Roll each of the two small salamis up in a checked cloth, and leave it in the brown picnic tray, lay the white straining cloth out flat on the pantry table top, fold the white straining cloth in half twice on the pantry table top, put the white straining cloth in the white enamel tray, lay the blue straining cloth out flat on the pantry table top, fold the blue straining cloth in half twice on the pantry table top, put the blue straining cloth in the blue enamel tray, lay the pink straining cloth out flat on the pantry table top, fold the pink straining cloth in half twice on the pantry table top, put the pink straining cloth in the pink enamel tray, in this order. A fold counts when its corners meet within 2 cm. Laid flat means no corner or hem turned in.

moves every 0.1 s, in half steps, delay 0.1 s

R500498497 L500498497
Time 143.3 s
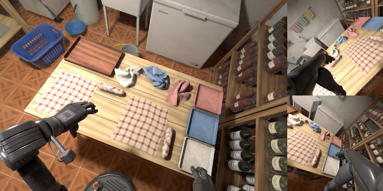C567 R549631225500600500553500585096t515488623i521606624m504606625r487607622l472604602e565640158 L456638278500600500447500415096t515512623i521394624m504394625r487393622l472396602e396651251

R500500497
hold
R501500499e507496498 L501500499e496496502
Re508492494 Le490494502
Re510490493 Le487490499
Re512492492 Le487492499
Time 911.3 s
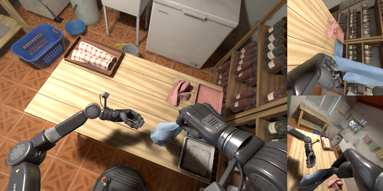C567 R537600271491598515448482584000t514541625i518552626m504548626r488547622l472549609e585616204 L510665282577487438445438445036t515478624i521428625m504427625r487427622l473425609e397663249

L523492481t500490498i500505499m500502499
L527492479t499500500i500501500m501500500
L527492479t500494499i500504499m500503500
L527492479t500504502i500499501m500501501
L527492479t500497500i500501500
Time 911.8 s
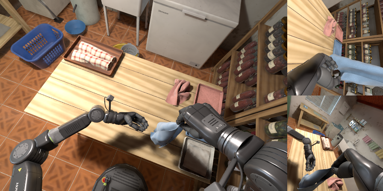C567 R537600271491598515448482584000t514541625i518552626m504548626r488547622l472549609e585616204 L516664278577487437444438445026t515472623i521433625m504430625r487430622l473428609e399663250

L529494480t500504501i500498501
L529494478t500502500i500499500
L527494476
L526494478
L525492479e512488508
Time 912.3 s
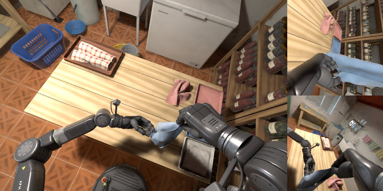C567 R537600271491598515448482584000t514541625i518552626m504548626r488547622l472549609e585616204 L523662273577487437444438445030t515475624i521431625m504430625r487430622l473428609e403663251

L520494481e509488508
L512496487e506494505
L507500493e504502501
hold
hold
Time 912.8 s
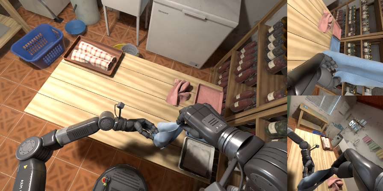C567 R538600271491598515448482584000t514541625i518552626m504548626r488547622l472549609e585616204 L527662270577487437444438445030t515475624i521431625m504430625r487430622l473428609e405661252

hold
hold
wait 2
R500498497 L499496499
hold
hold
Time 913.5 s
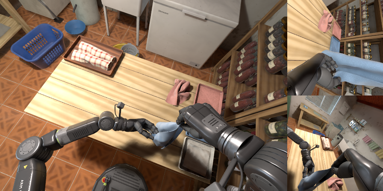C567 R537600271491598515448482584000t514541625i518552626m504548626r488547622l472549609e585616204 L527662270577487437445438445030t515475624i521431625m504430625r487430622l473428609e405661252

hold
hold
hold
hold
L501498493
L501496487
